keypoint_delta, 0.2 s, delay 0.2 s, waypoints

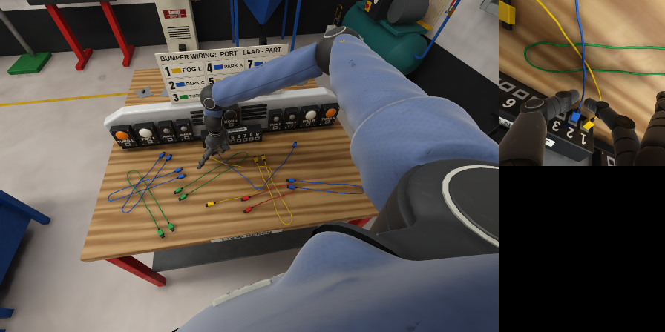R -148 835 717, -3 98 21, -79 11 -60, 64, tips 0 -16 177, 15 126 155, -15 15 178. Base. Head -30 53. Camera 1749, 0 80 60, 100 0 0

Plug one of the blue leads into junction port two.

R505453472495500497504499501t500500500i500500500m500500500
